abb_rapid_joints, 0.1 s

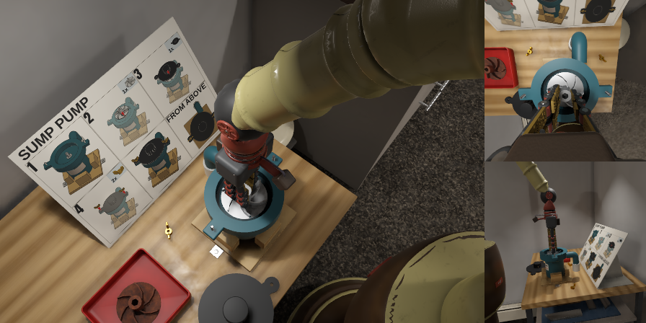R joints -19 4 39 105 1 31 4, 459 155 179, 0 0 -100, 26 -97 -1, 24. Torso joints 259. Camera 208 336 942, 36 -25 -90, -59 -81 -1
MoveAbsJ [-19.5,4.3,38.7,105.5,0.7,31.4,3.8], vmax, fine, tool0;
g_MoveTo 24.3;
Set_torso [259.0];

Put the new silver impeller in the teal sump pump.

MoveAbsJ [-19.5,4.3,38.8,105.5,0.5,31.2,3.9], vmax, fine, tool0;
g_MoveTo 41.7;
